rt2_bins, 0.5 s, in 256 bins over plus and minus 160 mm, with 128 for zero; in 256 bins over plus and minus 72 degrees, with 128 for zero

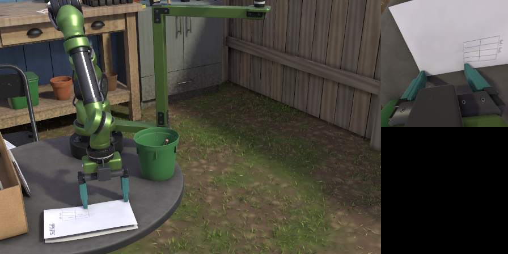R 298 146 13, 0 0 -100, 48 -88 0, 94. Camera 1280 587 674, -90 -19 -40, -21 98 -1

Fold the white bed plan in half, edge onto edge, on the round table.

0 127 128 141 128 128 128 0
